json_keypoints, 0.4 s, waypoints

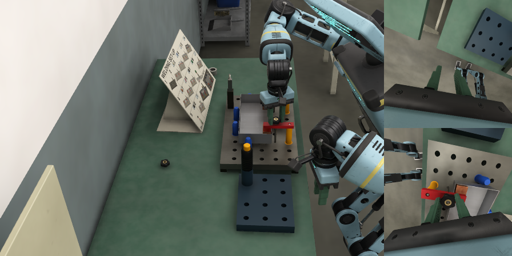R 408 -92 144, 0 0 -100, 97 23 1, 32. L 391 400 236, 1 0 -100, 0 -100 0, 31. Base. Camera 726 1316 1165, -1 -81 -59, -100 6 -7
{"right": {"points": [407.3, -92.4, 263.8, 382.5, -97.8, 143.7, 433.3, -86.1, 144.0]}, "left": {"points": [390.0, 399.4, 356.2, 390.7, 374.0, 236.1, 390.8, 425.5, 236.2]}, "base": [0.0, 0.0, 0.000]}

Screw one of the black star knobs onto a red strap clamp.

{"right": {"points": [408.8, -93.1, 263.8, 378.3, -99.3, 143.7, 440.0, -85.8, 143.9]}, "left": {"points": [390.5, 399.0, 356.5, 391.1, 373.6, 236.4, 391.3, 425.0, 236.5]}}
